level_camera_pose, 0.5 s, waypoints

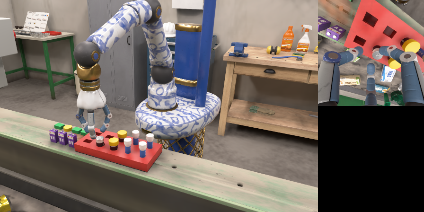R -202 413 723, 0 100 1, 92 0 -39, 38, tips 0 -27 147, 24 14 147, -24 13 146. Base. Camera 492, 1 40 91, 100 -2 0
R449603431500600501592500461038t500500500i500500500m500500500 B500500500

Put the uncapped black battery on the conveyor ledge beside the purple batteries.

R454605429501600501592500461038m500499501
